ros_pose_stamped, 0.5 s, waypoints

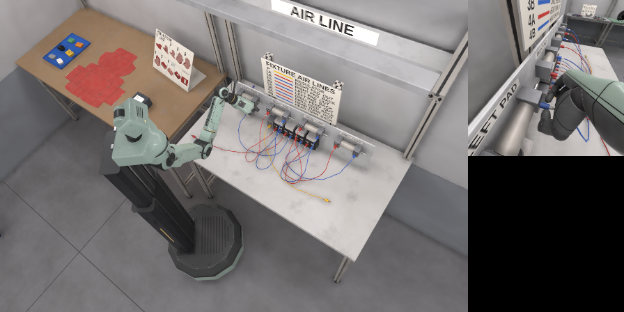R 491 527 185, 22 43 -88, 76 -64 -12, 9, tips 20 36 128, 24 74 131, 8 53 78, -13 51 69. Base. Camera 609 -826 1925, -12 50 -86, 99 -2 -15
pose: {position: {x: 0.4912, y: 0.5272, z: 0.1854}, orientation: {x: -0.885, y: -0.394, z: -0.192, w: 0.156}}
gripper: {position: 0.0092}
thumb: {thumb_x: 0.0198, thumb_y: 0.0356, thumb_z: 0.1283}
index: {index_x: 0.0236, index_y: 0.0744, index_z: 0.1313}
middle: {middle_x: 0.0083, middle_y: 0.0533, middle_z: 0.0777}
ring: {ring_x: -0.0133, ring_y: 0.0508, ring_z: 0.0691}
base: {forward: 0.0000, left: 0.0000, turn_left: 0.000}

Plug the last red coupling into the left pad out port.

pose: {position: {x: 0.4880, y: 0.5207, z: 0.1987}, orientation: {x: -0.883, y: -0.398, z: -0.192, w: 0.157}}
gripper: {position: 0.0121}
thumb: {thumb_x: 0.0216, thumb_y: 0.0342, thumb_z: 0.1283}
index: {index_x: 0.0231, index_y: 0.0777, index_z: 0.1307}
middle: {middle_x: 0.0083, middle_y: 0.0525, middle_z: 0.0896}
ring: {ring_x: -0.0133, ring_y: 0.0483, ring_z: 0.0786}
